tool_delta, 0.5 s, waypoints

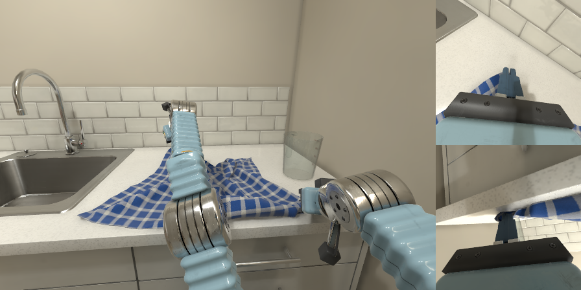R 230 273 399, 14 58 81, -98 0 18, 0. L -166 204 709, -29 60 74, 88 -14 45, 2. Camera 1204, 0 29 96, 100 0 0

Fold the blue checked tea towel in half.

R504500504500502500501 L512405536514512485498
